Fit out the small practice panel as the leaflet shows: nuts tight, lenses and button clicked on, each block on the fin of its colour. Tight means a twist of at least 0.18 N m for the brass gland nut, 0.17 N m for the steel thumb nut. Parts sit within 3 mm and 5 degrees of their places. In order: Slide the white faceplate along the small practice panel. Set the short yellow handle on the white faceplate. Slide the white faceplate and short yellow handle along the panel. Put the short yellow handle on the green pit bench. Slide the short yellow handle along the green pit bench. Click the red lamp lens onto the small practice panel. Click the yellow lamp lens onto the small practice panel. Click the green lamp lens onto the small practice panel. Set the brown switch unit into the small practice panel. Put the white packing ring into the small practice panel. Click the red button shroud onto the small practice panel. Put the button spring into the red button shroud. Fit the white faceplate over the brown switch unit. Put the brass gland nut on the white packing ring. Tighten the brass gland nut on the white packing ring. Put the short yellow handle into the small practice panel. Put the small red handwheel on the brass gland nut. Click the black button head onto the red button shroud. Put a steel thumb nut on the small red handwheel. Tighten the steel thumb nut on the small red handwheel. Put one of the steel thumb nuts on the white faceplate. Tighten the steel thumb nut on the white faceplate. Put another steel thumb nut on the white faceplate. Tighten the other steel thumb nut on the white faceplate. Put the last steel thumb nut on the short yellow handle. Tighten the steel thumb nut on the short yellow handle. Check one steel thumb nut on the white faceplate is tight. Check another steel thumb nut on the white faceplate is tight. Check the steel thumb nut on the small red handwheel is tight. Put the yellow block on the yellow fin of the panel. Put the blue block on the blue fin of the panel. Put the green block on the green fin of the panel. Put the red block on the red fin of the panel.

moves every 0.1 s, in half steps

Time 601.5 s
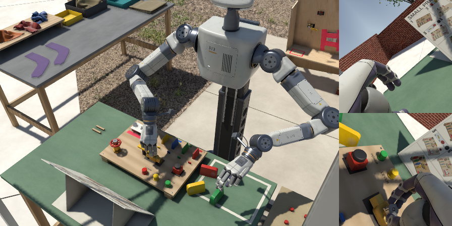C541 R474767492500600500486500401014t515533624i524562625m506563625r491540562l479539556e449730594 L546750429463587467564550558041t515481624i524425626m507426625r490460566l478461560e658720486

R499500498500612500500t503519493i498491497m499489496r500500497l500500498e550546457
R499500498500612500500t503517494i499493497m499490496r500500497l500500498
R499500498501608502500i499493498l500500498
R497498500501576502500t504518494r500501497l500501498
Rt506520493i498492498m500489496
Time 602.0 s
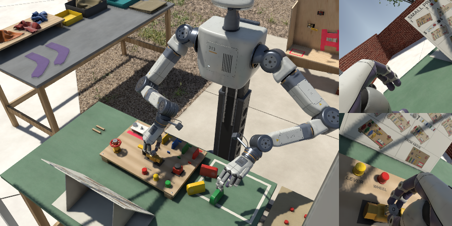C541 R474767492501600500419500441012t512534624i524561625m506562625r491540558l479540552e463741582 L546751429463587467564550558041t515481624i524425626m507426625r490460566l478461560e658720486

R497498500501508502500t508522492i498491497m500488495l500501499
Rt508524491r499501499l500501499
Rt509524490m499488494
Rt505513496i498495498m500493497
Rt500501500i500499500m500499500r501499500l500499501
R497494500t500498500i500502500m501502500
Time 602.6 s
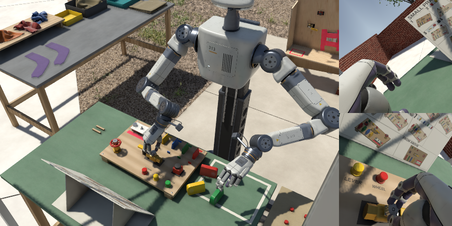C541 R474767492500600500418500442013t511534624i525561625m506562625r490541557l478541552e463741580 L546750429463587467564550558041t515481624i524425626m507426625r490460566l478461560e658720486

R497492500t500496500i500504500m500504500
R500492500500480500500t501497500i500504500m500505500
R500496500500440500500i500503500m500503500e456476541
R498500501500404500500t501497500r500499502l501500502
R495500504499390498500t502498500i499501500r499501505l501499504
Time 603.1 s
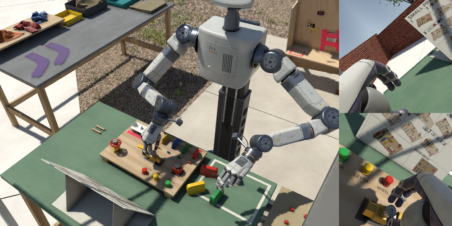C541 R474766491499600501442500418022t512529624i525566625m506567625r491540557l478540553e456737586 L546751429463587467564550558041t515481624i524425626m507426625r490460566l478461560e658720486

R498500504499386498500t502498500r499500504l500499503
R498500501499390498500t502499500r499499503
R502500499499408498500r500500502l500500502
R500504497498446497500r500500502
R502508499r500500502
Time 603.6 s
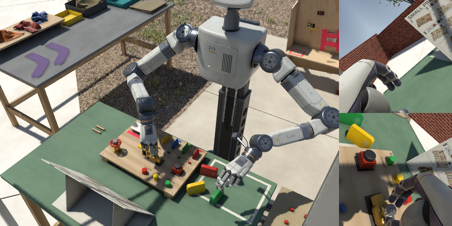C541 R473766492499600500519500402025t514527624i524566625m506567625r490540563l478539557e446727594 L546750429463587467564550558041t515481624i524425626m507426625r490460566l478461560e658720486

Rr500500502l500500502
Rr500500502
R500502500500500500500
Rr500500501
Rt501503500i500498500m500496500
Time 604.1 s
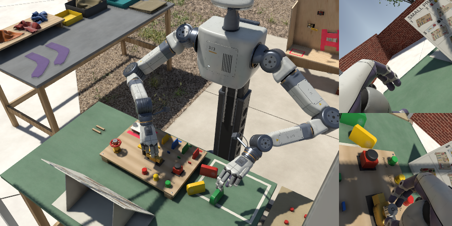C541 R473767492500600500520500402024t515527624i524566625m506567625r490540565l478539559e447727594 L546750429463587467564550558041t515481624i524425626m507426625r490460566l478461560e658720486

Rt500504500i500496500m500495500
Rt500504500m500495500
Rt500504500i500496500m500495500
Ri500496500m500500499
Ri499499500m500498499
Rt501513496i498495498m500493497r500501498l501500499
Rt502519493i498492497m499489496r500500497l501501497
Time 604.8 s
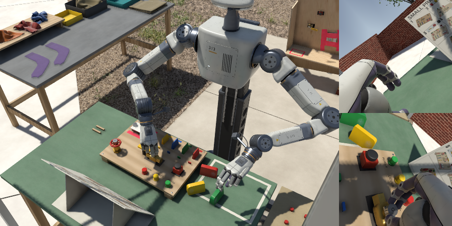C541 R473767492500600500520500402015t515532624i523562625m506562625r490540564l479539559e447727594 L546750429463587467564550558041t515481624i524425626m507426625r490460566l478461560e658720486

R500500500500502500500r500500497
R500500500500530500500t502518494i499491497m499489496r500500497l501500497
R502500499500568500500t501518494r500500497l500500498
R503500500500594500500i498490497r500500497l500500498
R502500499501602502500t503520493i498490497m501490496r500500497l500500498
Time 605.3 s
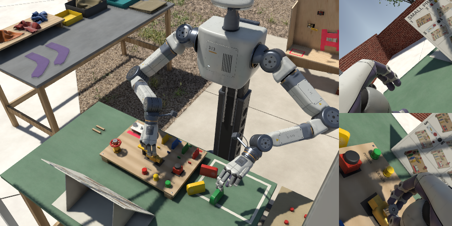C541 R474768492501600500474500403012t511534623i524560625m505561625r490540560l479540554e450732593 L546750429463587467564550558041t515481624i524425626m507426625r490460566l478461560e658720486

R500500500501602502500t507522491i498489496m500488494l500501498
R500500500501602502500t509525490i497489496m500486493r500501498l500501498e555538440
R498500501500572500500t511525490m499485493l500501498
R498500501501534502500
Rt515524490r499501499l500501499
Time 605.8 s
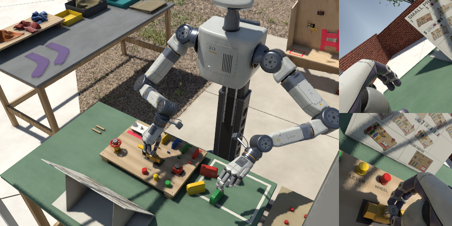C541 R474768492500600500425500434011t508535623i524560625m506560625r490541557l478541551e461740583 L546751429463587467564550558041t515481624i524425626m507426625r490460566l478461560e658720486

hold
Ri498487495m500487494r500501499
Rt507515495i498491497m500494497
Rt500502500i499498500m500499500
Rt499498500i499501500m500503500r500499501
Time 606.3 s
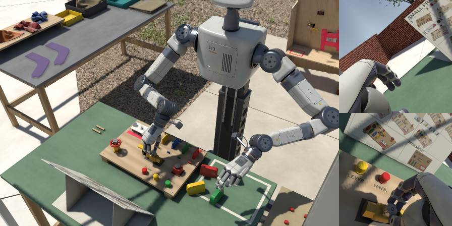C541 R474768492499600500425500434012t510534623i524562626m505559625r490542556l478542551e461739583 L546750429463587467564550558041t515481624i524425626m507426625r490460566l478461560e658720486

Rt499496500i500503500m500505501
Rt500495499i500504499m500506500
Rt500496500
Ri500501500m500503500
Rt502499500m500502500r500500502l500499501
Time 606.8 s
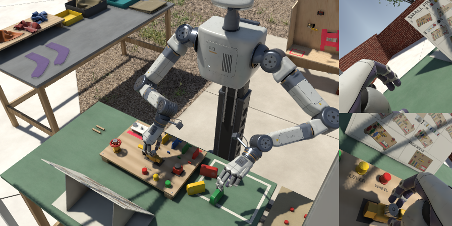C541 R474768492500600500425500434022t509529623i524566625m505565625r490541557l478542551e461740583 L546750429463587467564550558041t515481624i524425626m507426625r490460566l478461560e658720486

Rt504499501r500498503l501497503
Rt504499501m501501500r500499505l501498505
Rt503499501i500501500l500500504
Rt502499500r500500503l500500503
Rt502499500r500500502
Rr500500502l500500502
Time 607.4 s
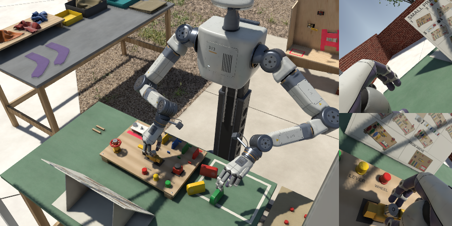C541 R474768492500600500425500434025t515527624i524567625m506566625r490539564l479539557e461740583 L546750429463587467564550558041t515481624i524425626m507426625r490460566l478461560e658720486

R500496500l500500502
R500492500500498500500r500500502
R499492498499468498500r500501501
R497498500500430500500r500501501l501500501
R497500502500406500500
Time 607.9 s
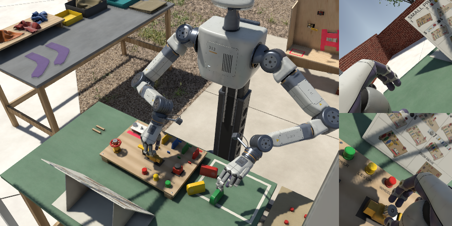C541 R474767492499600501448500415025t515527624i524567625m506566625r490540566l479539559e457737586 L546750429463587467564550558041t515481624i524425626m507426625r490460566l478461560e658720486

R498500504499400498500
R498500501499396498500
R497500500499398498500
R499502498499430498500
R499506498498466497500
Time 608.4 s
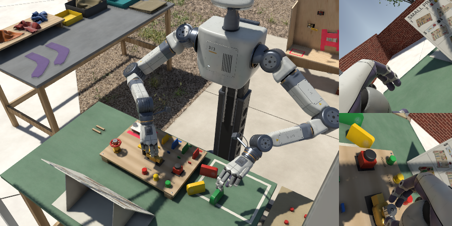C541 R473767492499600500519500402025t515527624i524567625m506566625r490540566l479539560e447727594 L546750429463587467564550558041t515481624i524425626m507426625r490460566l478461560e658720486

R500508500
hold
hold
hold
Rt500503500i500496500m500496500
hold
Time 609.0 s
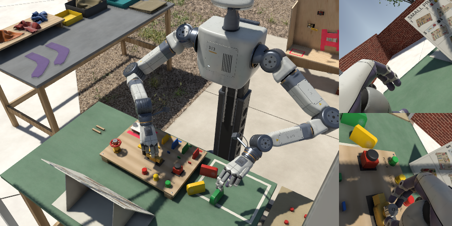C541 R473768492500600500521500402022t515528624i524565625m506565625r490540566l479539560e447727594 L546750429463587467564550558041t515481624i524425626m507426625r490460566l478461560e658720486

Ri500496500m500496500
Rt500503500i500496500m500496500
Ri499500500m500495500
Rt500503501m500501500
R501500502501514502500t501509498i499494498m500496498l500500499
R501500502501550502500t502521493i498487496m499490495r500500497l500500497
R503500500500584500500t502520492i498486496m499488495
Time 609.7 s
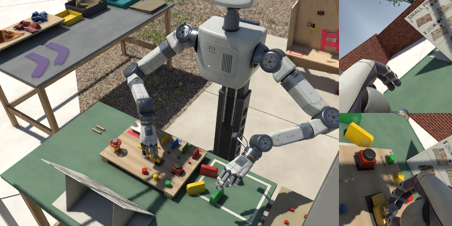C541 R473768492500600500508500400014t514533624i524562625m506561625r490540565l479540558e448728594 L546750429463587467564550558041t515481624i524425626m507426625r490460566l478461560e658720486

R503498500500600500500t504523490i498486495m499486494r500500497
R502498499500604500500t507525489i498486495m500485493r500500497l500500498e544544459
R502498499501604502500t510528488i497485494m500484492l500500498
R502496499500588503500t512530486i496484494m499482491r499500497l501501498
R500496500501554502500t513532484m498480489r499500497l501501498
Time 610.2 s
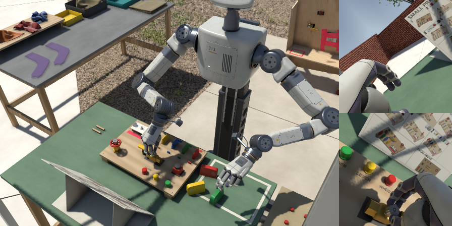C541 R474768491500600500431500427010t508535622i525558624m506562625r490540561l479540555e459739584 L546751429463587467564550558041t515481624i524425626m507426625r490460566l478461560e658720486

Rm499479489l500501498
Rt517532484i497488494m500478488r500501497l500500498
hold
Rt515527488i496488495m497480490l500500499
Rt507512497i498496499m501490496r500500501
